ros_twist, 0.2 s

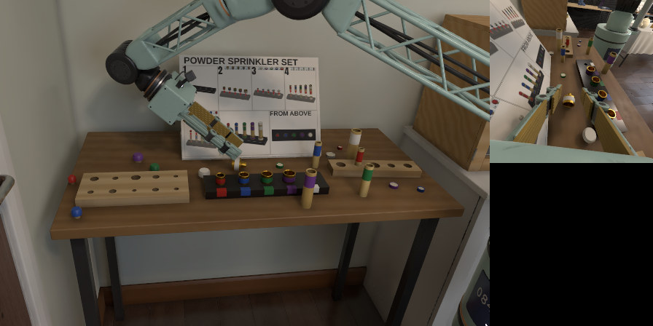R 647 -461 878, -77 17 -61, 22 98 0, 53. Base. Camera 808 509 1368, -18 -86 -48, -98 17 6

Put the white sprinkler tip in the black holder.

twist: {linear: {x: 0.000, y: 0.003, z: -0.011}, angular: {x: 0.00, y: 0.00, z: 0.00}}
gripper: {position: 0.053}
cmd_vel: {linear: {x: 0.000, y: 0.000}, angular: {z: 0.00}}
